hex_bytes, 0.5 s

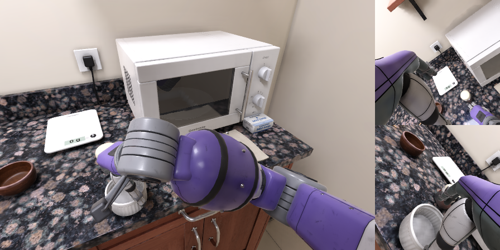R -139 344 278, -1 98 19, -76 -14 64, 96, tips 15 -12 123, 21 106 124, 4 106 125, -13 107 122. L -114 -117 222, 0 100 0, 42 0 -91, 96, tips 15 12 123, 21 -106 124, 4 -106 125, -13 -107 122. Camera 411, 0 56 83, 100 0 0

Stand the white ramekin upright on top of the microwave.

80C7F389C800800800000800800800800800800800800800800800800800800800800800800000800800800800800800800800800800800800
